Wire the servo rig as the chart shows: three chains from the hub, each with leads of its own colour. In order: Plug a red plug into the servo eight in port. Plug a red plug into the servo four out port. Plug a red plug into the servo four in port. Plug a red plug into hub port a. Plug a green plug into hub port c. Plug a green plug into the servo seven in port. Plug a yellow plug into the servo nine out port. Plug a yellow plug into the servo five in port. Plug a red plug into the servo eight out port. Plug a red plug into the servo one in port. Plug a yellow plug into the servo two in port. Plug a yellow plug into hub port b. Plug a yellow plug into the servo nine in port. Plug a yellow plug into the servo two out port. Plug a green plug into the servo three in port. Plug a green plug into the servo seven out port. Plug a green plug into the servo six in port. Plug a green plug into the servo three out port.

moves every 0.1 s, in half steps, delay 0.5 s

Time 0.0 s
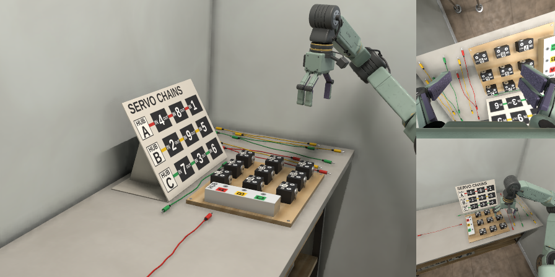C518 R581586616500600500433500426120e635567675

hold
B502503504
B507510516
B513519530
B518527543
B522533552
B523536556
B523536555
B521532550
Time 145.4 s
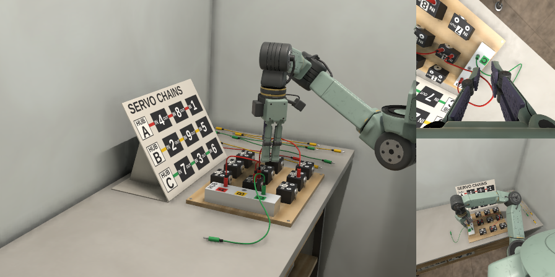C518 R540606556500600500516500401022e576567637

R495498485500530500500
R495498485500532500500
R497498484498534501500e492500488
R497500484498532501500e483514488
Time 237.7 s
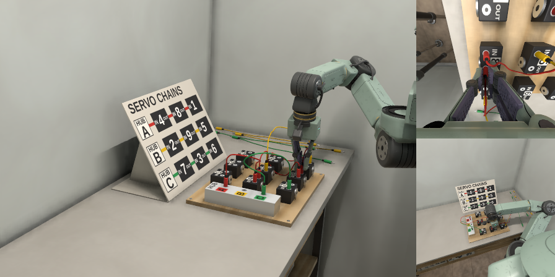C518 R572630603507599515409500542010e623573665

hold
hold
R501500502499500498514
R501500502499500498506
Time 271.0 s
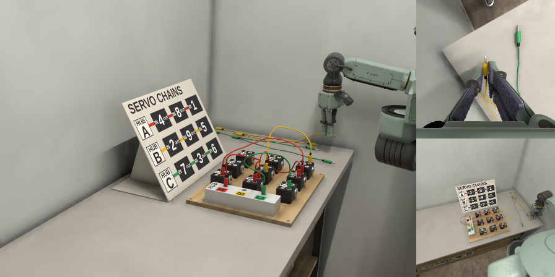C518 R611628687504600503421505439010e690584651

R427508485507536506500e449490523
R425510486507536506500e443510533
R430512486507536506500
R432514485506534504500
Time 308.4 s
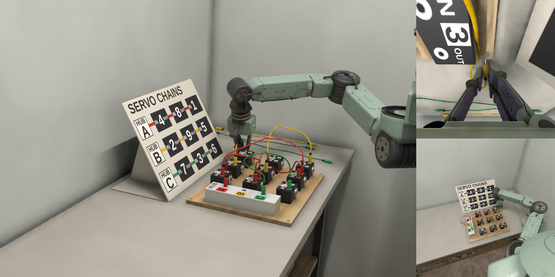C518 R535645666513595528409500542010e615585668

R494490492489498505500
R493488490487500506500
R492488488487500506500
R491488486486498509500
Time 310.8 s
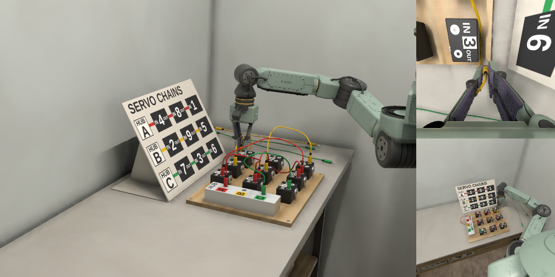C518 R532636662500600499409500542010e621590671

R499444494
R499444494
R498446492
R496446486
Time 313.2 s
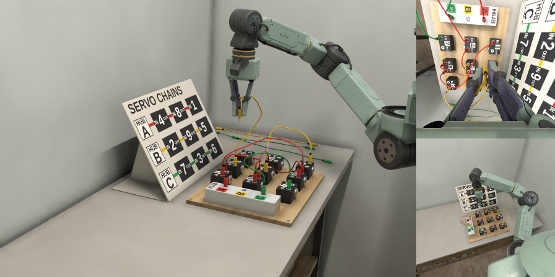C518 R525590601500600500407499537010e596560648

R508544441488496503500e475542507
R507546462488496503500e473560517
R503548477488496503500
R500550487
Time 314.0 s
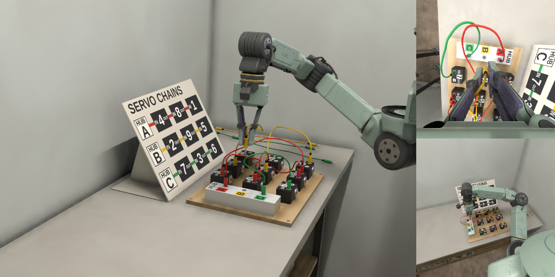C518 R527603572496599487404500530010e584570647

R502544499
R503544501
R503540501
R500524500
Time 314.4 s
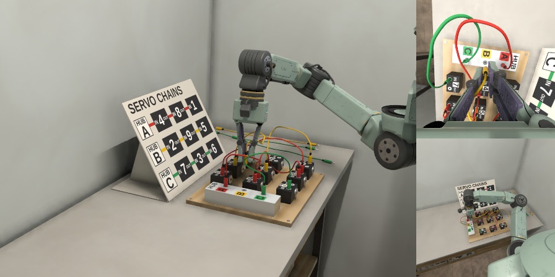C518 R528616571495599485404500529010e583578650

hold
R500500500
hold
hold
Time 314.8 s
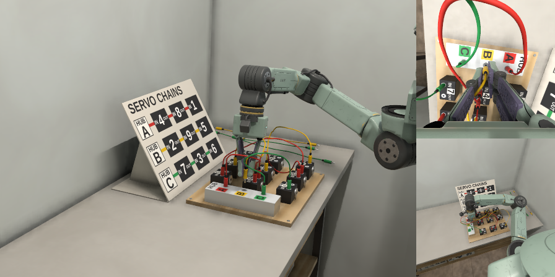C518 R528625571495599485404500529010e583582652

R499506503
R499510503
R499510503
R498508501
R498508501
R500508500
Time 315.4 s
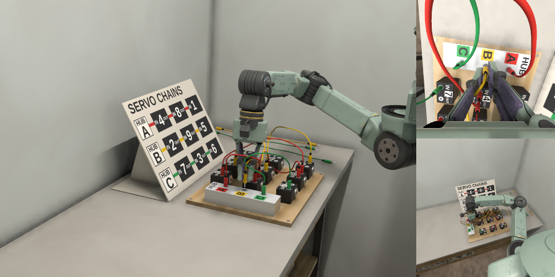C518 R528627571495599485404500529010e583583652

R500510500
R498512501
R497508503501500502500
hold
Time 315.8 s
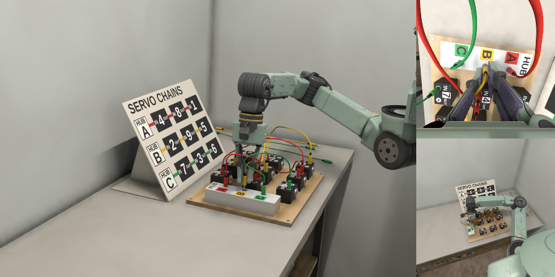C518 R528628571495599485404500529010e583584652

hold
R496506502
R496512502
R496514502
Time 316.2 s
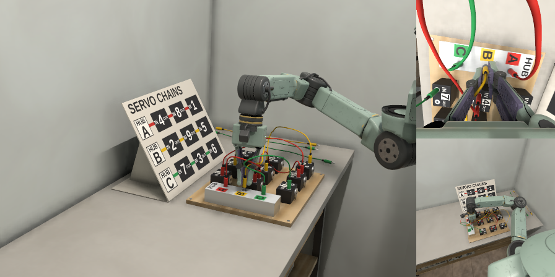C518 R528630571496599485404500529010e583585653

R497516503
R497518503
R497518503
R497516503
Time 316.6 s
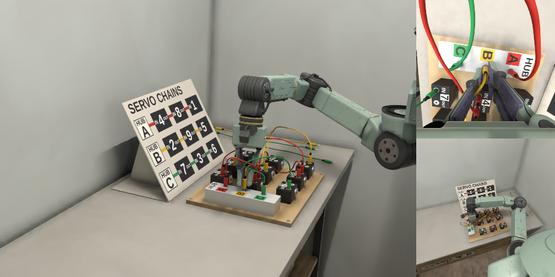C518 R528631571495599485404500529010e583585653

hold
hold
R497506503
R496500502
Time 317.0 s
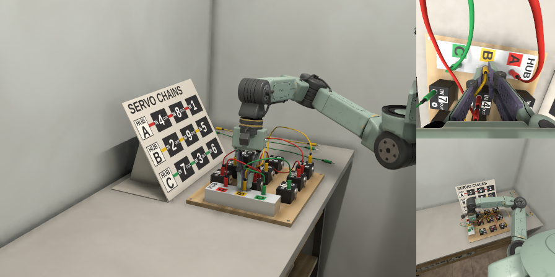C518 R528632571495599485404499529010e583586653

R496498502
hold
hold
hold
R497500503501500502514
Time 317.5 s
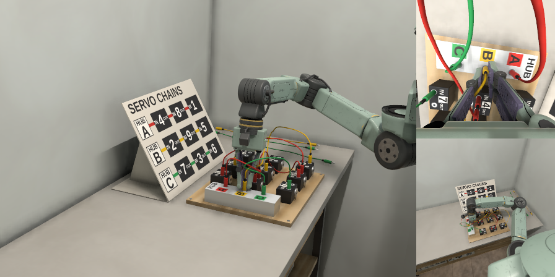C518 R528632571495599485404500529010e583586653

hold
hold
hold
hold
hold
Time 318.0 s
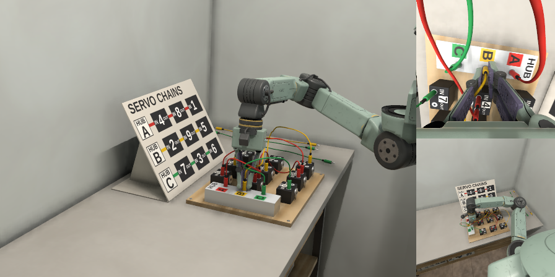C518 R528632571495599485404500529012e583585653

R499478498
R499456498
R499448498
R500450500
R500446500504500498500
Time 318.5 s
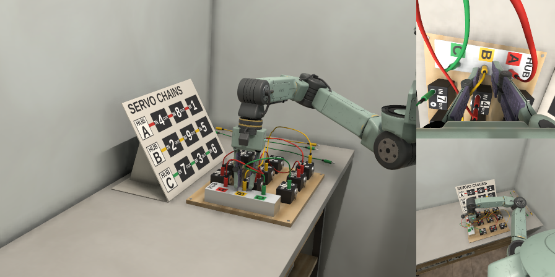C518 R528632572495599486404499529024e583585653

R499442498505500497500
R500438496505500497500
R501438497505500497500
R502440499507498497500
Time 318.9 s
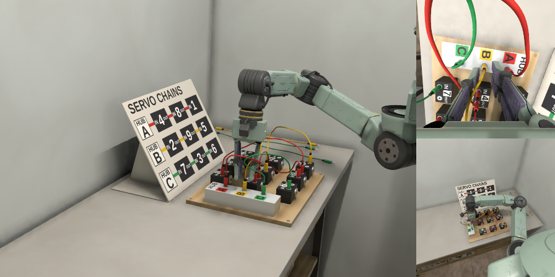C518 R528623571494599486404499529024e583580651

R504446505507496497500
R513450523507494497500
R521452541507492497500
R528452562506492499500
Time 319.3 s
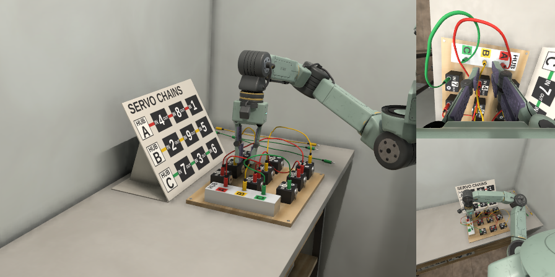C518 R527612571496599488404499529024e582575648

R533456577506490499500
R538472584507488497500
R542484586507486497500
R544496586505484497500e560512540
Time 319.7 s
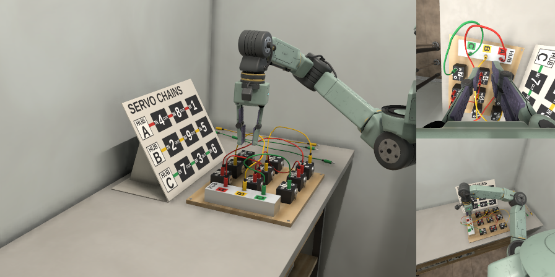C518 R529600573498600493403500526024e583568644

R544502581503480497500e569508539
R548504581501478497500e578502537
R549504583501478497500e587500531
R551504587500478496500e590498524
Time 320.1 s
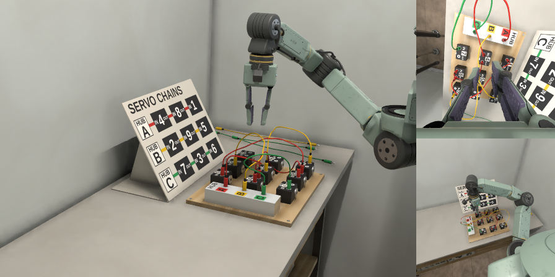C518 R536591588499600498402500519024e592567650

R552506590502478495500e595496520
R552506593501476497500e593498515
R552508593501476497500e592500508
R553508597501476497500e583510508
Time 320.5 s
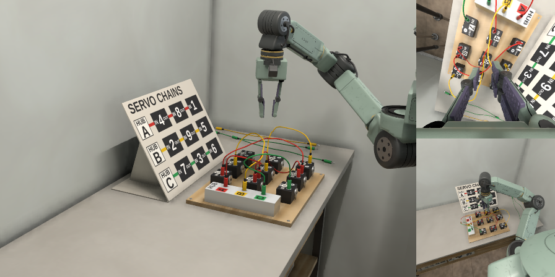C518 R547590609501600500400501502024e612569661

R551508596501478497500e574512503
R551508596503478497500e572506498
R548510590503476497500e567502491
R546516587503476497500e560504492
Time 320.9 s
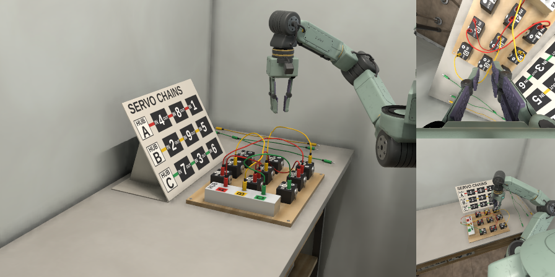C518 R559592629503600500401503485024e633569665

R547524584502478495500e555504490
R547528582504478494500e554502488
R547532579505478496500e551502486
R543532575505480496500e546500485
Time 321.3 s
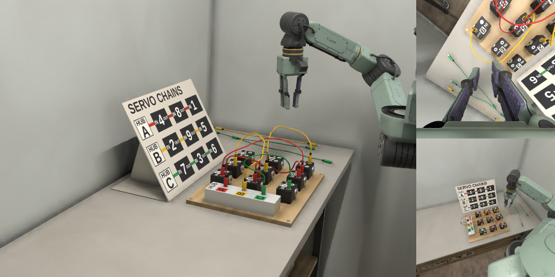C518 R569593647504600501405504470024e646571665

R541536576505480496500e539504489
R537538571503480497500
R534540570503480497500e528512494
R531538563503482497500e525496488
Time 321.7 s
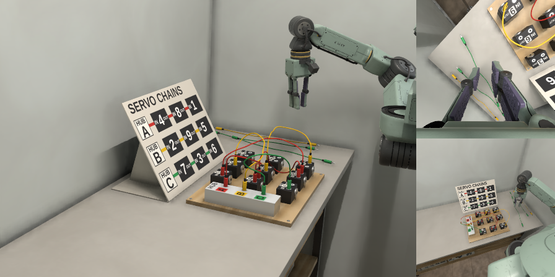C518 R580599668507600504412508452024e661572662

R531536558504484498500
R527536554504486498500
R524538553504486498500
R522538552502488499500
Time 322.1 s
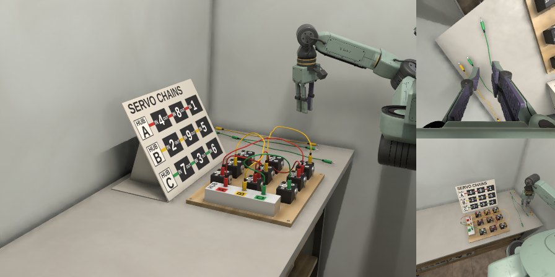C518 R588606682509599506420511441024e667574661

R521540550502490499500
R519540542502490499500
R516538535502490499500
R513540527502492499500
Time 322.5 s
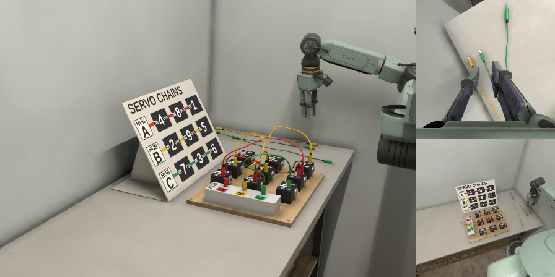C518 R595614695510599509428513432024e671577660

R508542518502494499500
R505546511502496499500
R503548505
R501530502
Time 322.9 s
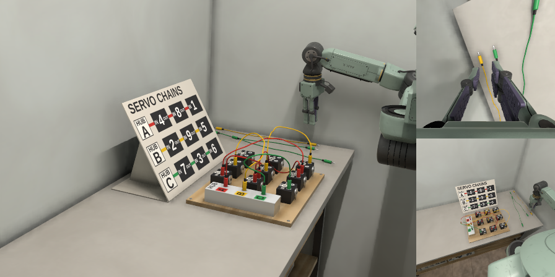C518 R600623706510599510434514426024e673583662

hold
hold
R501512502501498502500
R504524505499496503500
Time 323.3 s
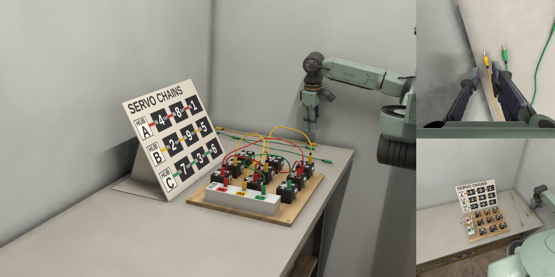C518 R602632710510599512438516423024e675588662

R505530506497494503500
R504530505
R503524503500498500500
R501516502500498500494
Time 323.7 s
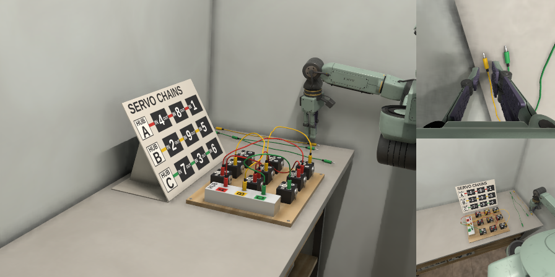C518 R602636710510599512438516423024e676589662

R500510500
R499506498498500501500
R497502495497500503500
R496502491495500504500
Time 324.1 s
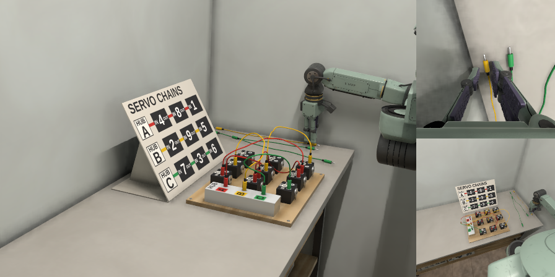C518 R603642711508599511440514421024e677593662

R495502489494500505500
R495502489492500506500
R494504487490500507500
R494504487490500507500
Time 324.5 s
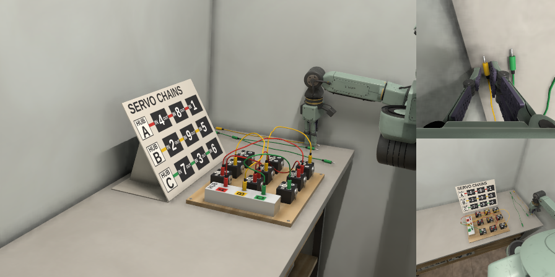C518 R603645711507599511441513420018e678595662

R496504491
R497502495496500502500
hold
hold
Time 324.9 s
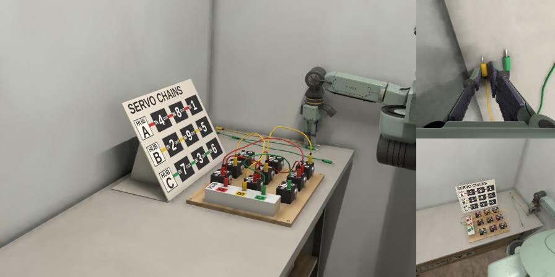C518 R602645709504600507441507420018e678596662

hold
R497500503
R495500504500500500490
hold
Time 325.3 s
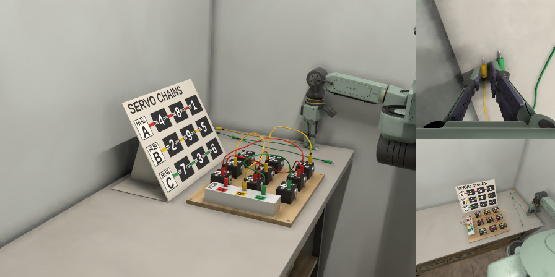C518 R601646707501600501440501420018e679598662

hold
hold
hold
hold
R500500500500500500497
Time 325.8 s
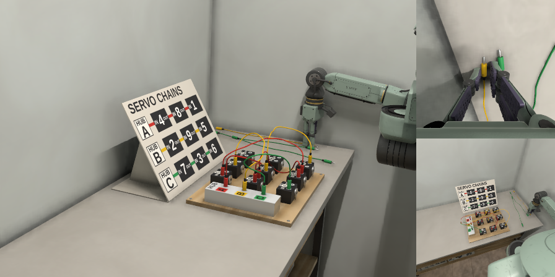C518 R600646708500600501440501420017e678598663

hold
hold
hold
hold
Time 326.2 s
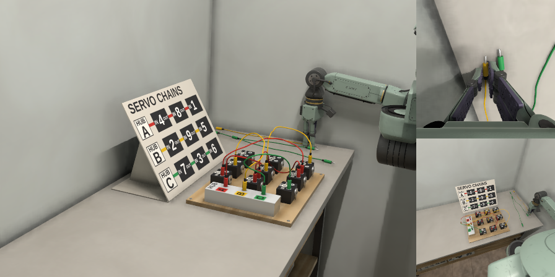C518 R601646708500600501440501420010e678598663

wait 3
R500486500502502499500
R497470499502504499500
R497464497502504499500
R495466494501506497500
R491470491501510497500
R488472488502512499500
R483472482500516500500
R478470477500520500500
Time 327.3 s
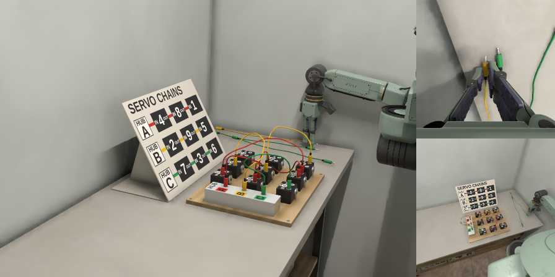C518 R600642708501600502439502421010e678596663

R473470470500520500500
R469472466500522500500
R465474461500524500500
R461476458498524501500
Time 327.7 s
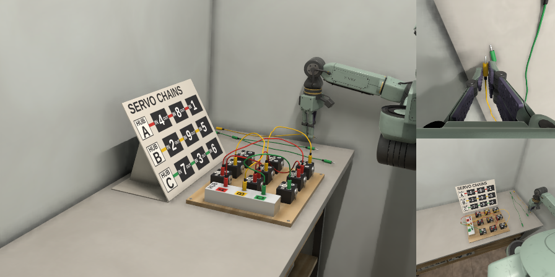C518 R598635705502600503433504426010e676592663

R460486461501526502500
R460496466503530501500
R456502467503534503500
R455504464504536505500
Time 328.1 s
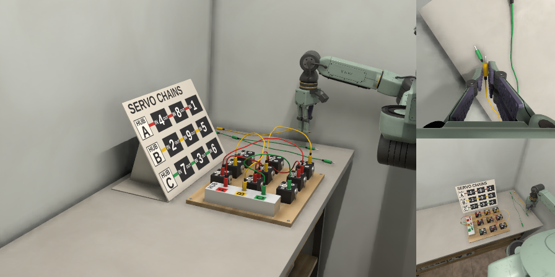C518 R592629699503600503422504438010e673587663

R454506462504536505500
R455506464506536504500
R455510464507536506500e473478499
R456514465507536506500
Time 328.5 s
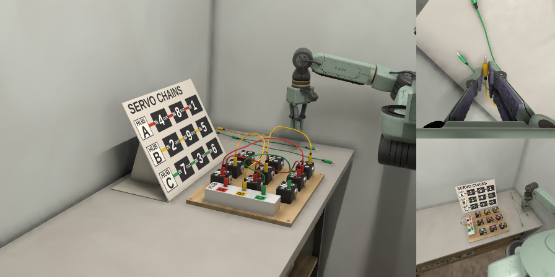C518 R583626690503600504410504456010e668583664

R462514469506534504500
R462514471508532503500
R467518476509530500500e462500509
R468522479511530499500e457516516
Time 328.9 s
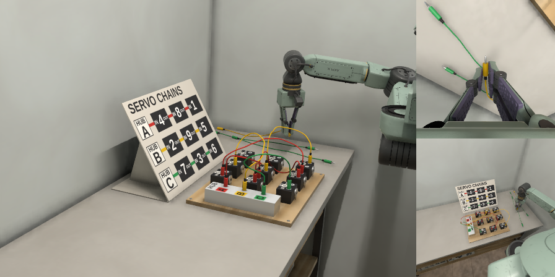C518 R572628681501600508401502486010e660578665

R469526481513528499500
R474524481513526499500
R478520475511522499500
R484518470508520498500
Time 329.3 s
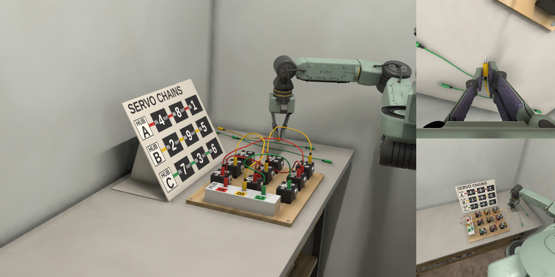C518 R564631676502599513400501508010e655575665

R487514466508516498500
R486512465507512497500
R489510466507508497500
R491514471505508497500
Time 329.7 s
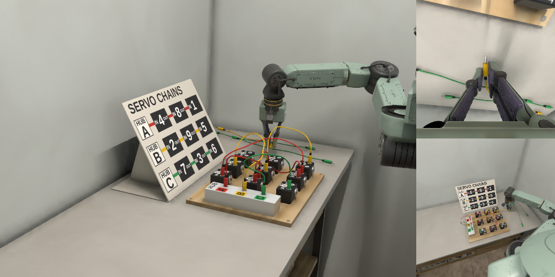C518 R558637670507597522405500530010e643575667

R493520479
R493524485502502499500
R497516493
hold
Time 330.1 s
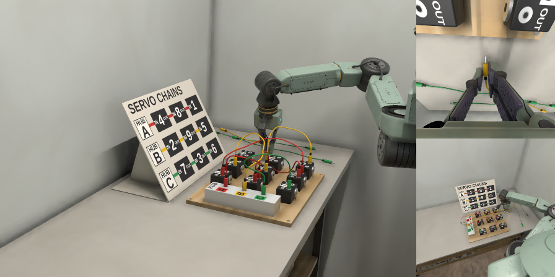C518 R555639664511596526408500539010e637574667

R500500500
hold
hold
R498500496
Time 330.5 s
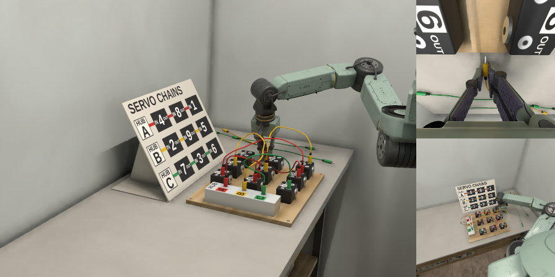C518 R554644660513595528409500542010e632573667

R497498493498500501500
R496500491
R496502491
hold
R500498496496500502500
R500496496495500503500
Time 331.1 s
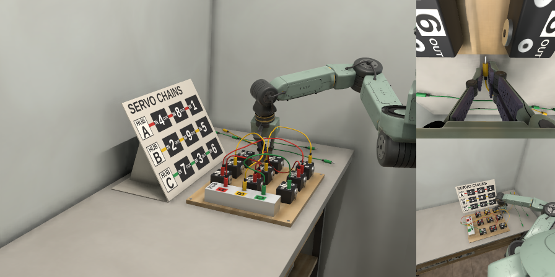C518 R553644659513595528409500542010e631574667

R497494495493500503500
R497492493491500504500
R496490491489500505500
R495490489489498505500
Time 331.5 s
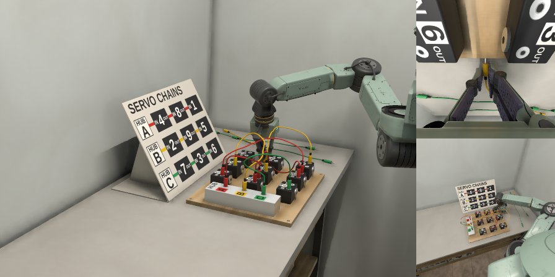C518 R553644658513595528409500542010e631574667

R495488489487498506500
R494490487485500507500
R494492487485500507500
R492494488485500507500
